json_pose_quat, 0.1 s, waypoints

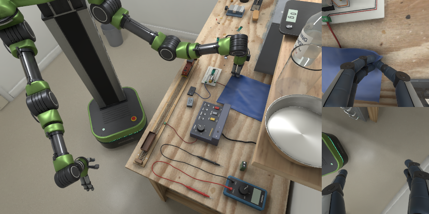R 686 -133 718, 0 0 -100, 97 -26 0, 126, tips 0 -75 146, 12 74 147, -12 74 147. L 518 762 888, 10 -1 -99, -57 82 -7, 0, tips 0 7 146, 12 -8 146, -12 -6 148. Camera 1125 213 1741, -55 10 -83, 33 94 -11
{"right": {"position": [0.686, -0.133, 0.718], "rotation": [0.002, -0.793, -0.609, 0.001], "gripper": 0.126, "thumb": [0.000, -0.075, 0.146], "index": [0.012, 0.074, 0.147], "middle": [-0.012, 0.074, 0.147]}, "left": {"position": [0.518, 0.762, 0.888], "rotation": [0.048, -0.299, 0.953, -0.021], "gripper": 0.000, "thumb": [0.000, 0.007, 0.146], "index": [0.012, -0.008, 0.146], "middle": [-0.012, -0.006, 0.148]}}

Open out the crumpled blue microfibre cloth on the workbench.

{"right": {"position": [0.686, -0.133, 0.717], "rotation": [-0.001, -0.790, -0.612, 0.003]}, "left": {"position": [0.499, 0.733, 0.884], "rotation": [0.044, -0.389, 0.920, -0.017], "thumb": [0.000, -0.007, 0.139], "index": [0.012, 0.001, 0.142], "middle": [-0.012, 0.006, 0.142]}}
